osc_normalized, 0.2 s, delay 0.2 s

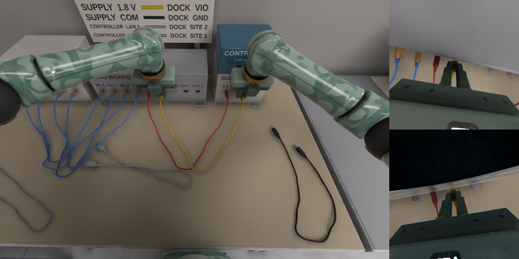R 599 -157 64, 39 1 -92, 0 -100 0, 11. L 604 112 64, 35 1 -94, 0 -100 -1, 11. Base. Head 0 54. Camera 151 0 471, 60 0 -80, 0 -100 0

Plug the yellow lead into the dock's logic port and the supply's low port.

[0.011, 0.000, 0.001, -0.003, 0.005, 0.001, 0.99, 0.011, -0.003, 0.001, 0.000, 0.000, 0.000, 0.99, 0.000, 0.000, 0.000, 0.000, 0.000]
